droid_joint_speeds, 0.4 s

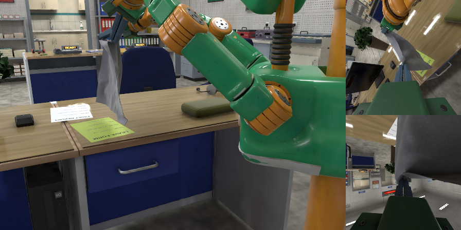R joints 131 15 -122 49 -102 51 64, 634 -193 436, 93 -21 -30, 27 95 15, 2. L joints 133 12 -86 49 111 -77 -47, 488 -4 440, 59 -48 -65, -78 -13 -61, 2. Torso joints 580. Camera 67 771 476, 30 -91 -29, -95 -31 -1

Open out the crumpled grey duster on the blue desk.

[-0.11, -0.01, -0.01, -0.03, -0.16, -0.33, -0.05, 1.00, -0.08, 0.14, 0.05, 0.04, 0.05, 0.05, 0.36, 1.00, 0.000]
